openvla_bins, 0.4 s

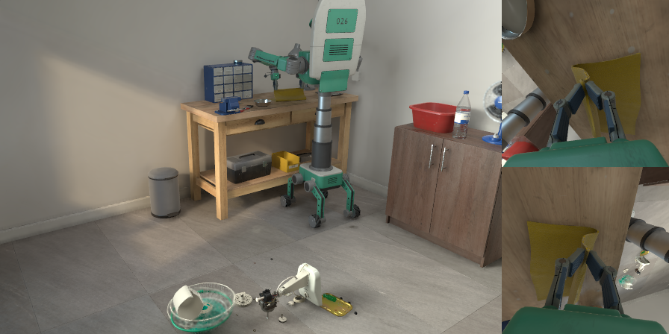R 446 -692 3791, 7 99 10, 31 7 -95, 5. L 213 -665 3719, 7 99 10, -31 -7 95, 4. Base. Camera 1594, 0 -94 -33

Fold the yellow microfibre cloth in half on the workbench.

116 155 178 111 130 122 0 117 155 178 108 130 122 0 128 128 128
